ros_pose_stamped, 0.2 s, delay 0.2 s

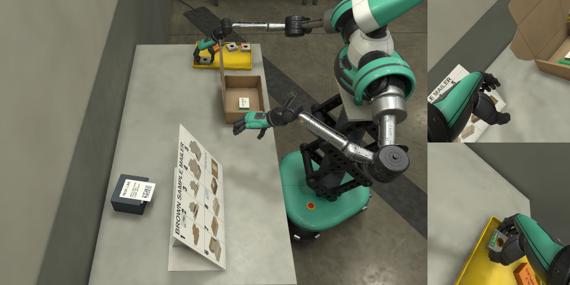R 667 -357 22, 0 0 -100, 100 -6 0, 48, tips 15 15 124, 21 79 126, 4 77 126, -13 77 122, -27 88 110. L 489 262 175, 18 -7 -98, -92 34 -19, 69, tips 14 -5 124, 21 -89 125, 4 -89 125, -12 -90 122, -28 -91 108. Base. Camera 618 1160 1208, 0 -63 -77, -100 0 0
right_pose: {position: {x: 0.6671, y: -0.3573, z: 0.0218}, orientation: {x: -0.727, y: -0.687, z: -0.001, w: 0.001}}
right_gripper: {position: 0.0480}
right_thumb: {thumb_x: 0.0154, thumb_y: 0.0150, thumb_z: 0.1244}
right_index: {index_x: 0.0210, index_y: 0.0787, index_z: 0.1258}
right_middle: {middle_x: 0.0040, middle_y: 0.0771, middle_z: 0.1257}
right_ring: {ring_x: -0.0127, ring_y: 0.0766, ring_z: 0.1217}
right_little: {little_x: -0.0274, little_y: 0.0881, little_z: 0.1096}
left_pose: {position: {x: 0.4886, y: 0.2617, z: 0.1750}, orientation: {x: -0.567, y: 0.818, z: -0.079, w: 0.055}}
left_gripper: {position: 0.0694}
left_thumb: {thumb_x: 0.0145, thumb_y: -0.0049, thumb_z: 0.1244}
left_index: {index_x: 0.0213, index_y: -0.0892, index_z: 0.1251}
left_middle: {middle_x: 0.0039, middle_y: -0.0894, middle_z: 0.1250}
left_ring: {ring_x: -0.0125, ring_y: -0.0901, ring_z: 0.1218}
left_little: {little_x: -0.0276, little_y: -0.0915, little_z: 0.1084}
base: {forward: 0.0000, left: 0.0000, turn_left: 0.000}

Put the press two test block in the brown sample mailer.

right_pose: {position: {x: 0.6669, y: -0.3574, z: 0.0215}, orientation: {x: -0.727, y: -0.686, z: -0.001, w: 0.001}}
right_gripper: {position: 0.0292}
right_thumb: {thumb_x: 0.0164, thumb_y: 0.0326, thumb_z: 0.1214}
right_index: {index_x: 0.0211, index_y: 0.0686, index_z: 0.1239}
right_middle: {middle_x: 0.0040, middle_y: 0.0717, middle_z: 0.1242}
right_ring: {ring_x: -0.0125, ring_y: 0.0755, ring_z: 0.1217}
right_little: {little_x: -0.0276, little_y: 0.0903, little_z: 0.1090}
left_gripper: {position: 0.0697}
left_thumb: {thumb_x: 0.0146, thumb_y: -0.0046, thumb_z: 0.1243}
left_index: {index_x: 0.0215, index_y: -0.0892, index_z: 0.1249}
left_middle: {middle_x: 0.0039, middle_y: -0.0897, middle_z: 0.1249}
left_ring: {ring_x: -0.0125, ring_y: -0.0900, ring_z: 0.1218}
left_little: {little_x: -0.0276, little_y: -0.0915, little_z: 0.1086}
